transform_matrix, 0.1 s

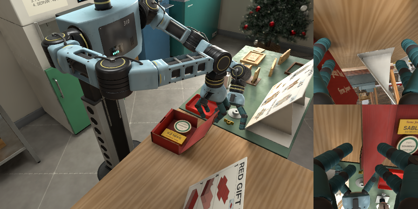R 538 -12 1050, 5 0 -100, -100 -3 -5, 33, tips 19 -26 131, 19 24 130, -19 22 130, -19 -23 130. L 578 106 922, 12 -64 -76, 99 2 14, 98, tips 18 58 131, 19 -57 131, -19 -57 131, -19 57 131. Base. Camera 718 -563 1578, -47 60 -65, 82 57 -6
right matrix: 0.027 -0.998 0.052 0.538 -1.000 -0.027 0.000 -0.012 0.001 -0.052 -0.999 1.050; gripper: 0.033; thumb: 0.019 -0.026 0.131; index: 0.019 0.024 0.130; middle: -0.019 0.022 0.130; ring: -0.019 -0.023 0.130
left matrix: 0.070 0.990 0.119 0.578 0.767 0.023 -0.642 0.106 -0.638 0.136 -0.758 0.922; gripper: 0.098; thumb: 0.018 0.058 0.131; index: 0.019 -0.057 0.131; middle: -0.019 -0.057 0.131; ring: -0.019 0.057 0.131
base: 0.000 0.000 0.000

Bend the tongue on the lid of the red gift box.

right matrix: 0.025 -0.997 0.072 0.546 -1.000 -0.025 0.001 -0.012 0.001 -0.072 -0.997 1.027; gripper: 0.023; thumb: 0.019 -0.021 0.130; index: 0.019 0.018 0.130; middle: -0.019 0.017 0.130; ring: -0.019 -0.018 0.130
left matrix: 0.070 0.990 0.119 0.577 0.767 0.023 -0.641 0.106 -0.638 0.136 -0.758 0.923; middle: -0.019 -0.058 0.131
